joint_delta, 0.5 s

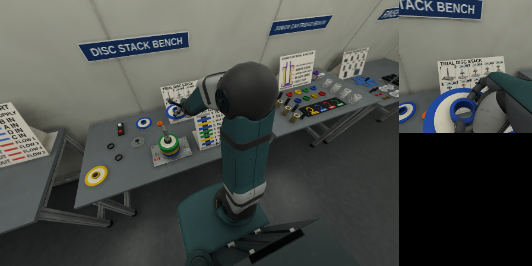R joints -4 12 126 -9 53, 603 75 319, 36 50 -79, 82 -58 0, 25, tips 16 20 107, 17 74 108, 6 45 63. Torso joints 685. Base. Camera 11 147 850, 58 -21 -79, -34 -94 0

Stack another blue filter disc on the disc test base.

R429465542493498485t500510497i500490497m500500500 B500500500
